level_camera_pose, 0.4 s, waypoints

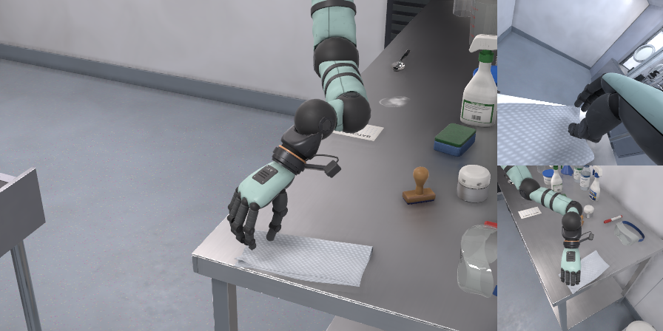R 1 816 1162, -11 99 -7, -80 -13 -59, 31, tips 15 23 125, 22 70 126, 5 69 125, -13 70 122, -33 70 110. Base. Camera 861, -1 50 87, 100 2 0
R500704541489599493420487441031t500500500i500500500m500500500r500500500l500500500 B500500500

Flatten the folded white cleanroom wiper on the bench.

R506711544496600498421496438030t500501500m500499500l499501500
